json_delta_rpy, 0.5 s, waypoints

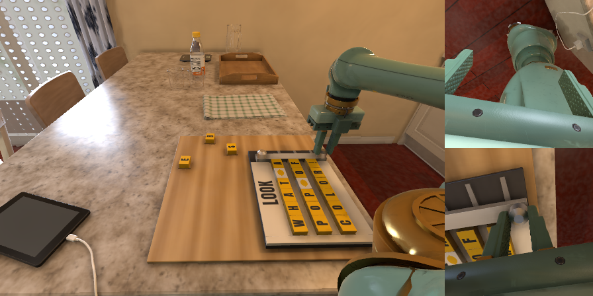R 294 -585 62, 1 0 -100, -66 -75 -1, 23. L 320 189 315, 0 0 -100, 0 -100 0, 110. Base. Head -45 36. Camera 154 -62 406, 57 -57 -59, -71 -71 0

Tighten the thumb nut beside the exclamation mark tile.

{"right": {"position": {"x": 0.3, "y": -0.1, "z": -0.4}, "rotation": {"roll": 0.0, "pitch": 0.0, "yaw": -10.8}, "grip": 0.00}, "left": {"position": {"x": 0.3, "y": -0.1, "z": 0.0}}, "base": {"forward": 0.0, "left": -0.1, "turn_left": 0.0}}
